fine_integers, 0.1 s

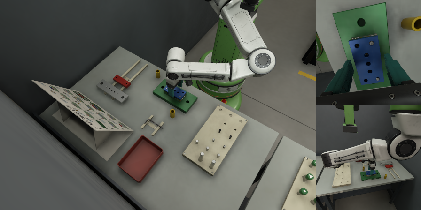R 602 7 77, 0 0 -100, 100 1 0, 65. Base. Camera 1148 389 993, -39 -37 -85, -61 79 -6
60200,682,7652,-22145,-22272,-25,6494,0,0,0

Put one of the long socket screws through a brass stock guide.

60856,4304,8920,-22146,-22267,-9,6494,-9,-6,-1
